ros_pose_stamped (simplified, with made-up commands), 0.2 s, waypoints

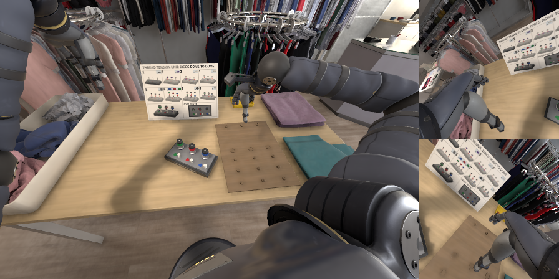R 468 -361 216, 0 0 -100, 95 -30 0, 96, tips 14 -12 123, 24 106 124, 6 106 126, -10 41 66, -22 39 60. L 609 47 378, 0 0 -100, -100 0 0, 96, tips 15 12 123, 21 -106 124, 4 -106 125, -13 -107 122, -28 -104 102. Base. Camera 120 -38 547, 59 -32 -74, -47 -88 0
right_pose: {position: {x: 0.4684, y: -0.3614, z: 0.2156}, orientation: {x: 0.808, y: 0.590, z: 0.002, w: 0.001}}
right_gripper: {position: 0.0960}
right_thumb: {thumb_x: 0.0145, thumb_y: -0.0123, thumb_z: 0.1229}
right_index: {index_x: 0.0237, index_y: 0.1056, index_z: 0.1241}
right_middle: {middle_x: 0.0063, middle_y: 0.1064, middle_z: 0.1256}
right_ring: {ring_x: -0.0099, ring_y: 0.0406, ring_z: 0.0659}
right_little: {little_x: -0.0215, little_y: 0.0394, little_z: 0.0596}
left_pose: {position: {x: 0.6087, y: 0.0471, z: 0.3777}, orientation: {x: 0.707, y: -0.707, z: -0.001, w: 0.000}}
left_gripper: {position: 0.0960}
left_thumb: {thumb_x: 0.0150, thumb_y: 0.0120, thumb_z: 0.1231}
left_index: {index_x: 0.0211, index_y: -0.1056, index_z: 0.1242}
left_middle: {middle_x: 0.0040, middle_y: -0.1062, middle_z: 0.1253}
left_ring: {ring_x: -0.0126, ring_y: -0.1069, ring_z: 0.1215}
left_little: {little_x: -0.0281, little_y: -0.1044, little_z: 0.1022}
base: {forward: 0.0000, left: 0.0000, turn_left: 0.000}

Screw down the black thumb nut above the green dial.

finished: true
